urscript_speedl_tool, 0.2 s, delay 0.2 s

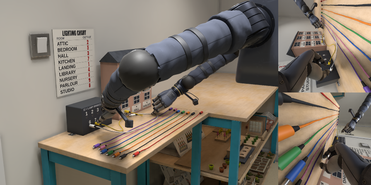R 72 406 1433, -70 64 32, -39 4 -92, 7, tips 15 31 125, 16 63 125, 6 43 75, -10 40 66, -22 39 60. L -149 345 1116, -63 64 43, -51 7 -86, 4, tips 15 -33 124, 16 -61 125, 7 -44 74, -10 -41 66, -21 -39 59. Base. Camera 1199, 0 21 98, 100 1 0

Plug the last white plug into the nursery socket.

speedl(in_tool([0.023, -0.042, -0.026, 0.00, 0.00, 0.00]), a=5) # right
rq_move(237) # right
set_thumb([0.000, 0.000, 0.000]) # right
set_index([0.000, 0.000, 0.000]) # right
set_middle([0.000, 0.000, 0.000]) # right
set_ring([0.000, 0.000, 0.000]) # right
set_little([0.000, 0.000, 0.000]) # right
speedl(in_tool([0.000, 0.000, 0.000, 0.00, 0.00, 0.00]), a=5) # left
rq_move(243) # left
set_thumb([0.000, 0.000, 0.000]) # left
set_index([0.000, 0.000, 0.000]) # left
set_middle([0.000, 0.000, 0.000]) # left
set_ring([0.000, 0.000, 0.000]) # left
set_little([0.000, 0.000, 0.000]) # left
set_base([0.000, 0.000, 0.00])
